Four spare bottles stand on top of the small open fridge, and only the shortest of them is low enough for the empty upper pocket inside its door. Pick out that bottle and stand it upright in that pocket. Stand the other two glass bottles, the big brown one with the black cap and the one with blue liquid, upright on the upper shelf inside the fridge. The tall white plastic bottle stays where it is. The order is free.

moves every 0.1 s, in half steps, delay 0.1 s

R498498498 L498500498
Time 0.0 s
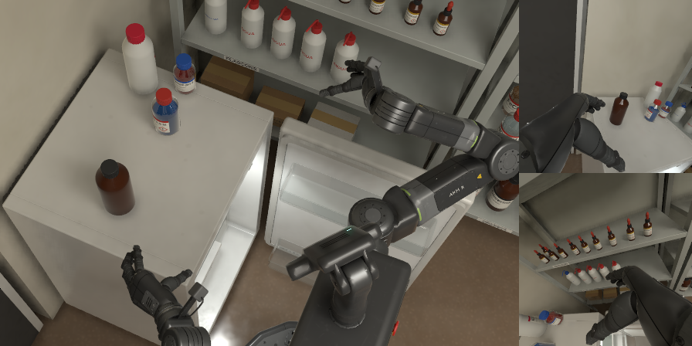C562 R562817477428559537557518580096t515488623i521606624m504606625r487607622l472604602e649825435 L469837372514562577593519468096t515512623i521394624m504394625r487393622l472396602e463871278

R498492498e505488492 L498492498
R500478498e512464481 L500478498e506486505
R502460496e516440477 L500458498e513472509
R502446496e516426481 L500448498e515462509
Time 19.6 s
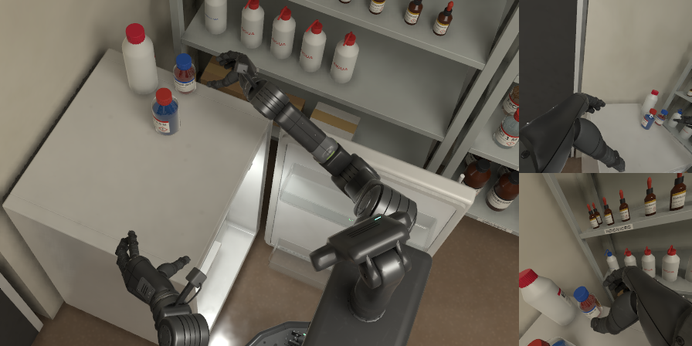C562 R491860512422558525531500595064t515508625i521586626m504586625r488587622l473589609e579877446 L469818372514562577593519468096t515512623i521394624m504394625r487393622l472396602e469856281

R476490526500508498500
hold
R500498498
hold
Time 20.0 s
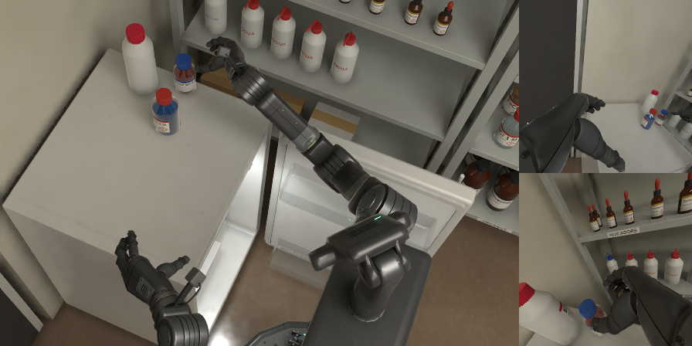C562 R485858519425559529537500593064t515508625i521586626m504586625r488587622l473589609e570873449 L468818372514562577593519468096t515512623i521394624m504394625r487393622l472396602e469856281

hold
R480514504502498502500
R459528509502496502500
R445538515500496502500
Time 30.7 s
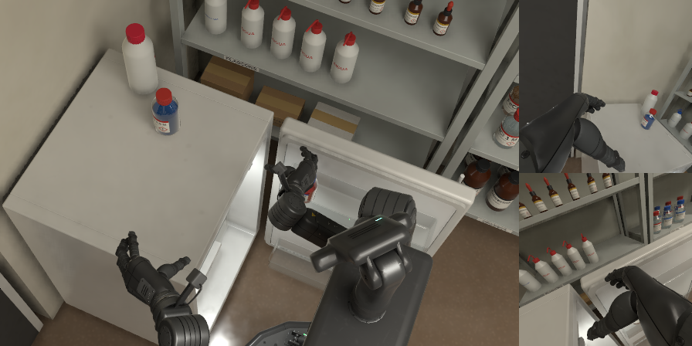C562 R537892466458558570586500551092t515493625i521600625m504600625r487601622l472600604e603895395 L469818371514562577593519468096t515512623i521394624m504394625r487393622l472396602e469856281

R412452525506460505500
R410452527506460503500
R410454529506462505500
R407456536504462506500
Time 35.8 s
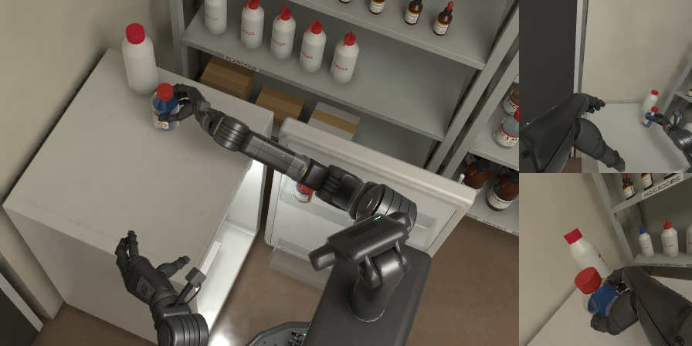C562 R460874492411545509510500600061t516508625i521584625m504585625r487583621l472582610e571881440 L469818372514562577593519468096t515512623i521394624m504394625r487393622l472396602e469856281

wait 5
R502494496t502548486i500475496m501484497
hold
R502494496
hold
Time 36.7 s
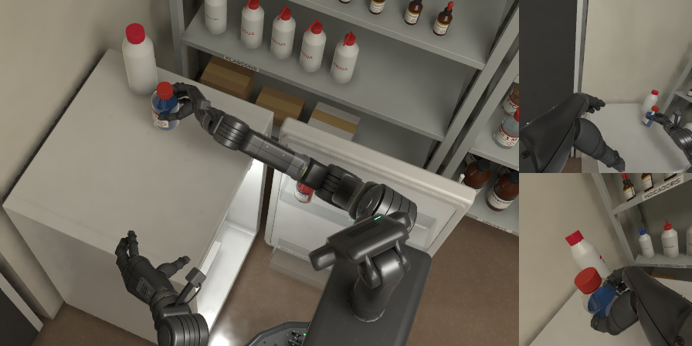C562 R460873492411545509510500600061t515508625i521584625m504585625r487584621l472582610e571881440 L469818372514562577593519468096t515512623i521394624m504394625r487393622l472396602e469856281

hold
R525492486500494500500
R550488476500488500500e566496517
R577484464502480500500e602488526
R593482454502474500500e625476528
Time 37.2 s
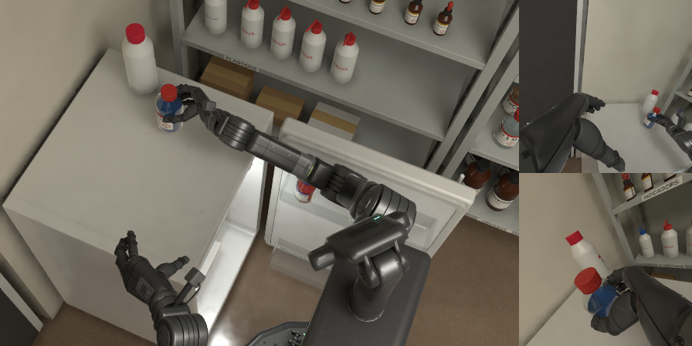C562 R465873490411545505506500600061t515508625i521584625m504585625r487584621l472582610e577881441 L468819372514562577593519468096t515512623i521394624m504394625r487393622l472396602e469856281

R600482448500472498500e634464523
R600480444500472498500e634450519
R600478442500472498500e633440511
R597480440500474498500e631434501
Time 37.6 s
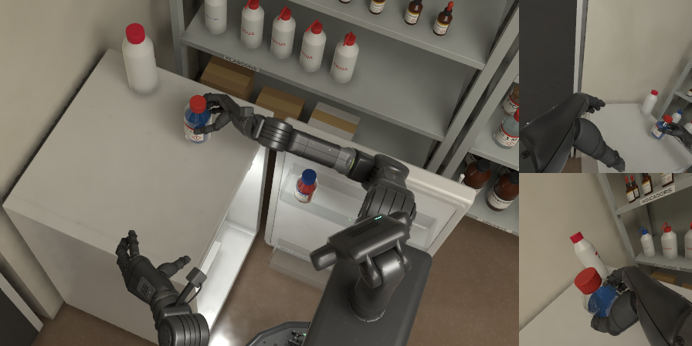C562 R484870480412545490488500599061t515508625i521584625m504585625r487584621l472582610e603874445 L469818372514562577593519468096t515512623i521394624m504394625r487393622l472396602e469856281

R595478438500474500500e624430490
R593478436500474500500e617428478
R591478432500476500500e609428465
R587486431500478500500e601428454
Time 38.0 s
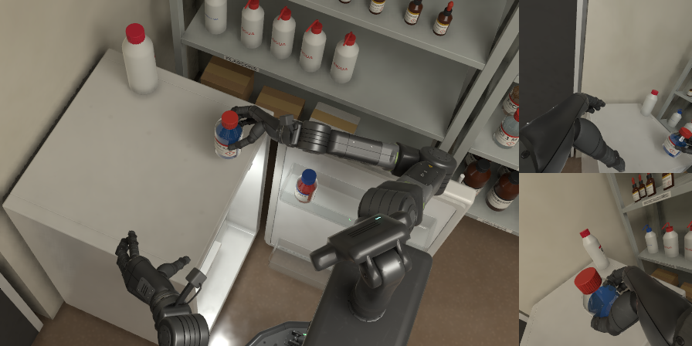C562 R504866467415546474471500596061t515508625i521584625m504585625r487584621l472582610e628861443 L469818372514562577593519468096t515512623i521394624m504394625r487393622l472396602e469856280

R580508429500482500500e589442440
R570536430500486500500e575458432
R553566437e550488428
R536586445
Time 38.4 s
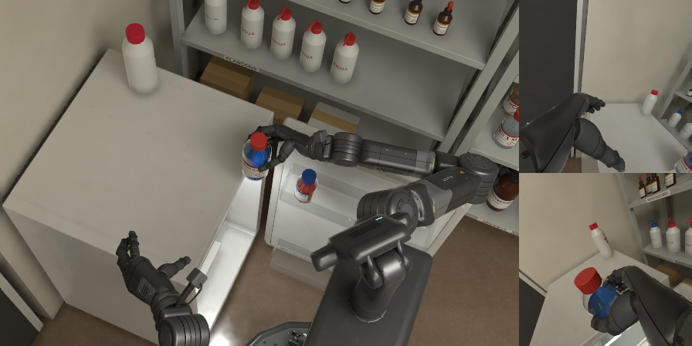C562 R522870451419546463458500591061t515508625i521584625m504585625r487584621l472582610e649850427 L469818371514562577593519468096t515512623i521394624m504394625r487393622l472396602e469856280

R520600454
R511604459500502500500
R503606466500504500500
R497608468500506498500
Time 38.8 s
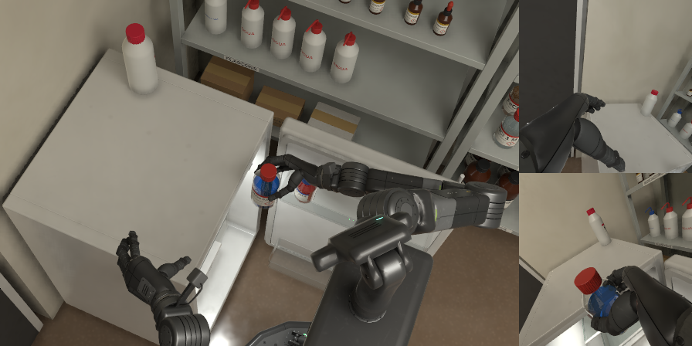C562 R526888443419546464459499591061t515508625i521584625m504585625r487584621l472582610e650857417 L469818372514562577593519468096t515512623i521394624m504394625r487393622l472396602e469856281

R494608472500506498500
R490608475500506500500
R486608479500508500500
R481610484500510498500
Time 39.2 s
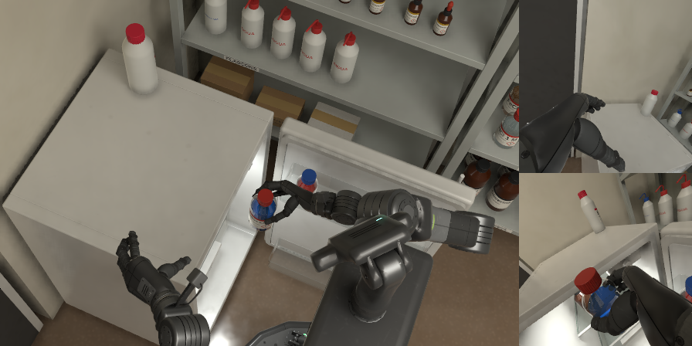C562 R525911437417546467462499593061t515508625i521584625m504585625r487584621l472582610e644868405 L469818371514562577593519468096t515512623i521394624m504394625r487393622l472396602e469856281

R471606488500510498500
R461604495500510498500
R448598506500512500500
R439590515500514500500
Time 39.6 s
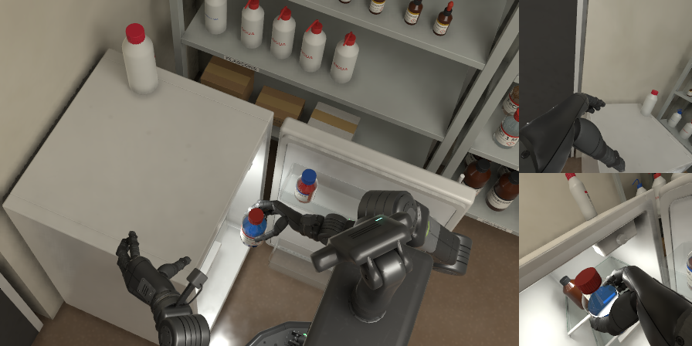C562 R520934434416546472469500595061t515508625i521584625m504585625r487584621l472582610e633881397 L469818371514562577593519468096t515512623i521394624m504394625r487393622l472396602e469856281

R428580524500514498500
R420568533500514498500
R413554543500514498500
R410542550500514498500
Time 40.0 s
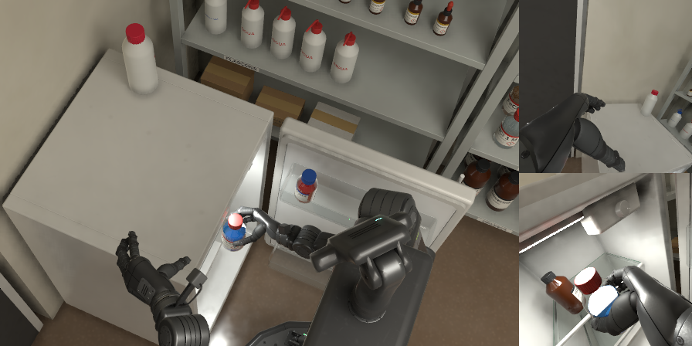C562 R505951439413545480478500597061t515508625i521584625m504585625r487584621l472582610e612892394 L469818371514562577593519468096t515512623i521394624m504394625r487393622l472396602e469856281

R406530554500514498500
R408520552500514498500
R414512553502512500500
R422506549500510500500
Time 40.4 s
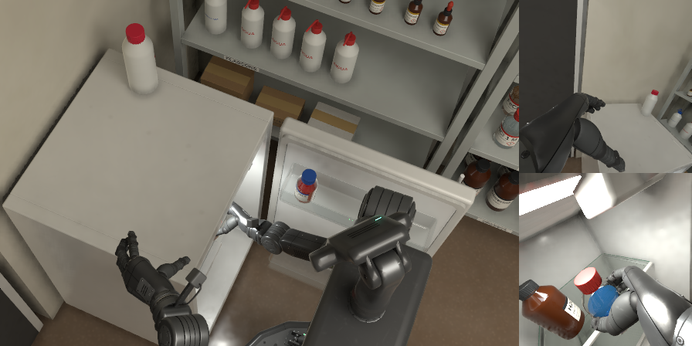C562 R486959450412546488487500599061t515508625i521584625m504585625r487584621l472582610e588897397 L469818371514562577593519468096t515512623i521394624m504394625r487393622l472396602e469856281

R432500546500510498500
R441498539500508498500
R452502532500506498500
R466506527500506500500
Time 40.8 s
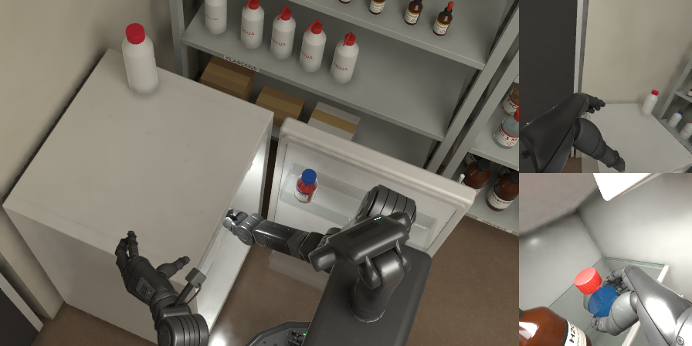C562 R471960459411546494493500600061t515508625i521584625m504585625r487584621l472582610e568895403 L468818372514562577593519468096t515512623i521394624m504394625r487393622l472396602e469856281

R479512516
R491514507
R498510502
hold
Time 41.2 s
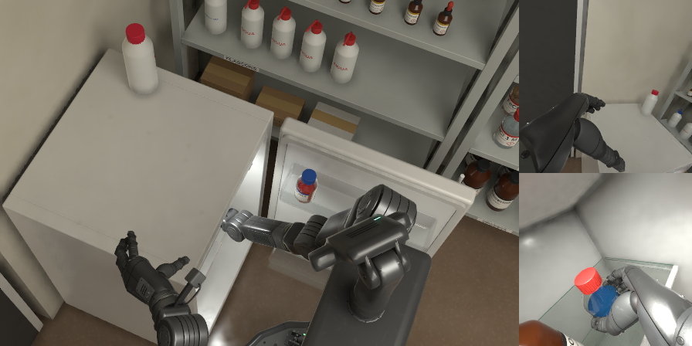C562 R466963463411546496496500600061t515508625i521584625m504585625r487584621l472582610e558891410 L468819372514562577593519468096t515512623i521394624m504394625r487393622l472396602e469856281

hold
hold
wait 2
R500498500
hold
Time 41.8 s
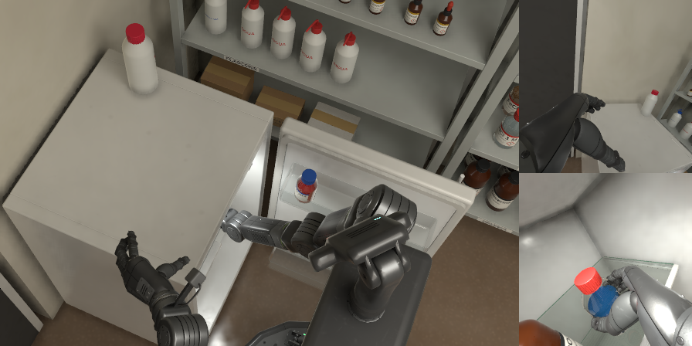C562 R466964463411546496496500600061t515508625i521584625m504585625r487584621l472582610e557891410 L468818372514562577593519468096t515512623i521394624m504394625r487393622l472396602e469856281

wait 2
R502498500t501525497i499487499m501491499r500495500
Rt499500500i500499500m500499500r500500501
Rt500499500i500501500m500501500r500501500l500501500
Rt500499500i500502500m500502500r500502500l500502500
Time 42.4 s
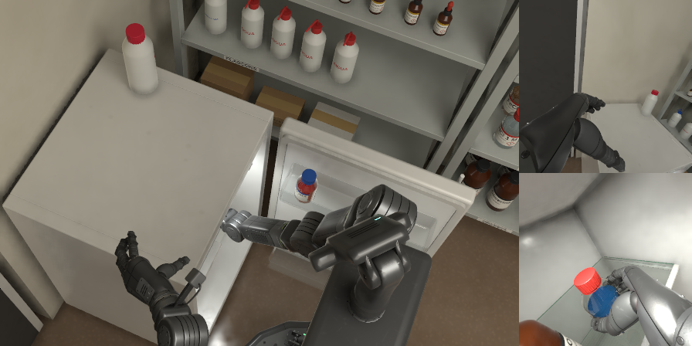C562 R465964463411546496496500600063t515507625i521584625m504585625r487584622l472582610e556890411 L468818371514562577593519468096t515512623i521394624m504394625r487393622l472396602e469856281

Rt501500500i500503500m500503500r500503499l500503500
Rt501499500i500503500m500503500r500503500l501501500
R502500500t501493499i500508500m500508500r500508500l501505499
Rt500489499i500511500m500511500r500511500l500509498
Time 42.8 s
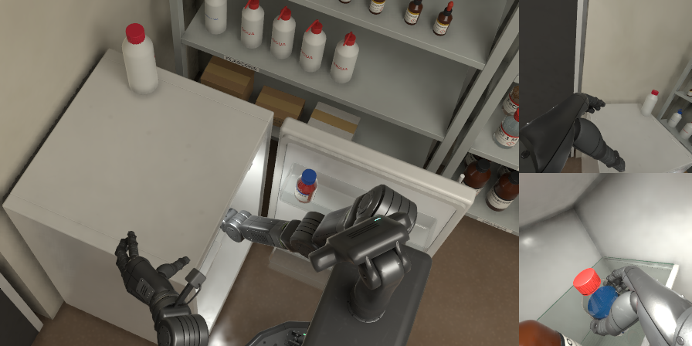C562 R465964463411546496496500600069t515504624i521587625m504588625r487587621l472584610e556890411 L469818371514562577593519468096t515512623i521394624m504394625r487393622l472396602e469856281

Rt500493500i500508500m500508500r500508500l500509498
Rt500499500i500502500m500503500r501503500
R512496501t500498501i500503500m500503500r501504500l500507497
R532494501t500496500i500506500m500505500r500506500l499508496
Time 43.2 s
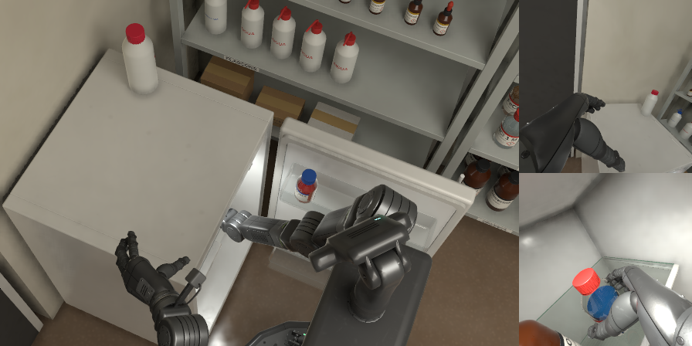C562 R465964463411546496496500600087t515496624i521596626m504598625r487596621l473594607e556890411 L469818371514562577593519468096t515512623i521394624m504394625r487393622l472396602e469856281

R560494499r500506500
R582490493
R595490484
R598492472
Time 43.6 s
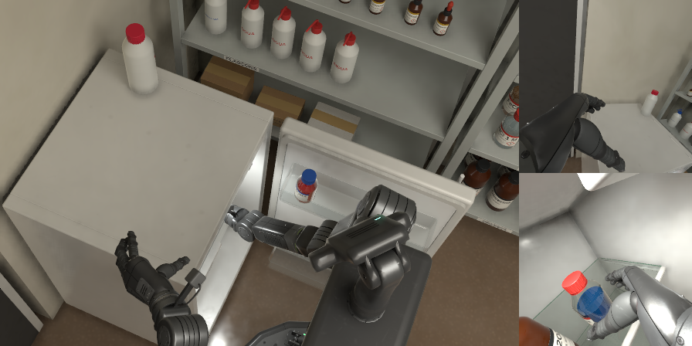C562 R476963463411546496496500600096t515492624i521603625m504602625r488602622l472599605e570895406 L468818371514562577593519468096t515512623i521394624m504394625r487393622l472396602e469856281

R593494460
R588494451
R584494449
R574496454e566492452
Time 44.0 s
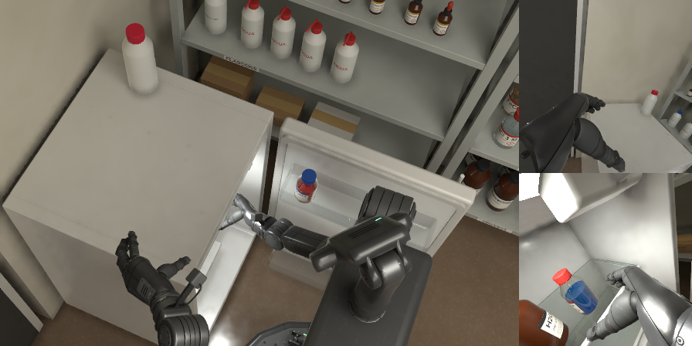C562 R495962456411546496496500600096t515492624i521602625m504602625r488603622l472599605e591897396 L469818371514562577593519468096t515512623i521394624m504394625r487393622l472396602e469856280

R561498461e553490462
R548498470
R531498481
R513500491
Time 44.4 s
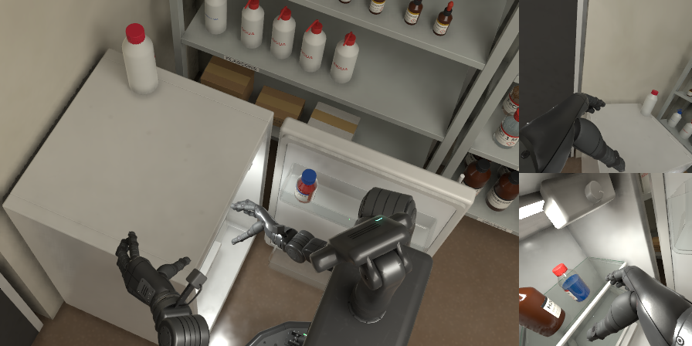C562 R509961448411546496496500600096t515492624i521602625m504602625r488603622l472599605e602895388 L469818371514562577593519468096t515512623i521394624m504394625r487393622l472396602e469856281

hold
hold
hold
hold
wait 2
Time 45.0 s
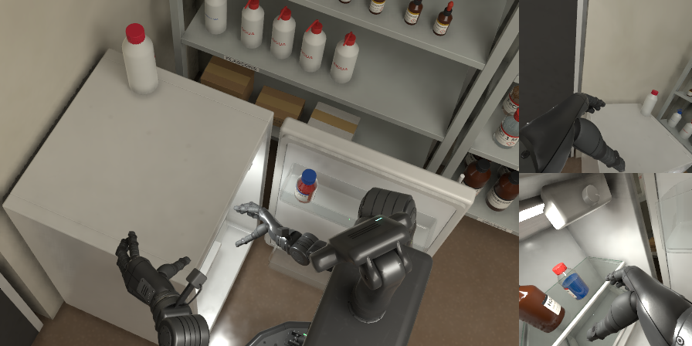C562 R511961447411546496496500600096t515492624i521602625m504602625r488603622l472599605e604894387 L469818371514562577593519468096t515512623i521394624m504394625r487393622l472396602e469856281

R498500500
hold
hold
hold
hold
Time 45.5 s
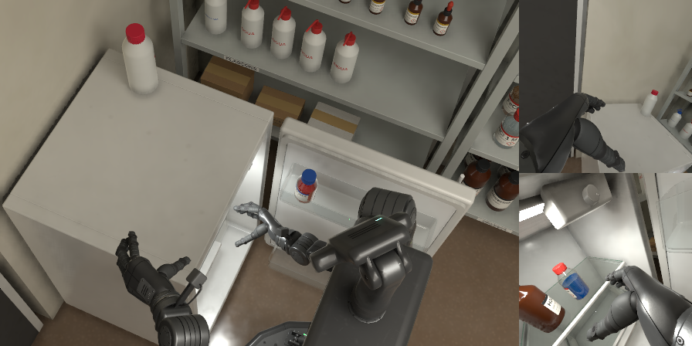C562 R510961447411546496496500600096t515492624i521602625m504602625r488603622l472599605e604895388 L469818371514562577593519468096t515512623i521394624m504394625r487393622l472396602e469856281

hold
hold
hold
hold
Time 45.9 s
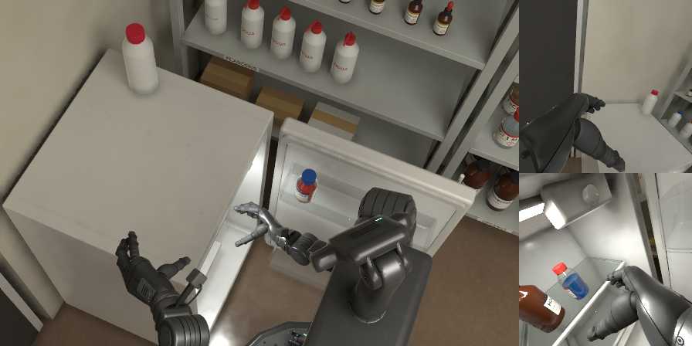C562 R510961447411546496496500600096t515492624i521602625m504602625r488603622l472599605e604895388 L469818371514562577593519468096t515512623i521394624m504394625r487393622l472396602e469856281

hold
hold
hold
hold
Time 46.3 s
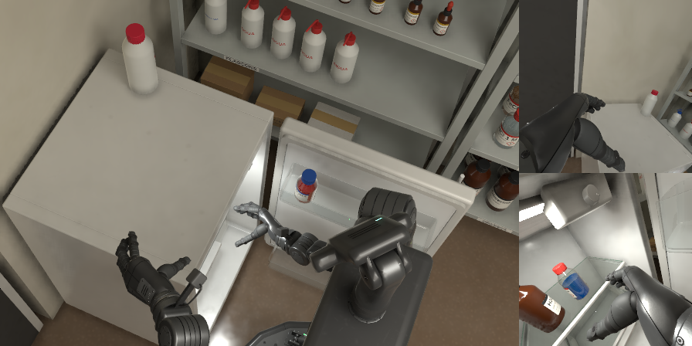C562 R510961447411546496496500600096t515492624i521602625m504602625r488603622l472599605e604895388 L469818371514562577593519468096t515512623i521394624m504394625r487393622l472396602e469856281

done
